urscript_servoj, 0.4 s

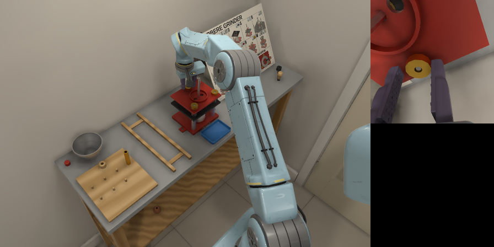R joints 31 54 15 62 -35 77 -20, 657 -271 953, 0 0 -100, 33 94 0, 35. Torso joints 523. Base. Camera 19 331 1705, 49 -46 -74, -69 -73 0
servoj([0.5469, 0.9346, 0.2571, 1.0905, -0.6032, 1.3488, -0.3433])
rq_move(132)
set_torso([0.523])
set_base([0.000, 0.000, 0.0000])

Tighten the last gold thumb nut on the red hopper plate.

servoj([0.6549, 0.9298, 0.4502, 1.1634, -0.7700, 1.3385, -1.1280])
set_torso([0.524])
set_base([0.000, 0.000, 0.0004])
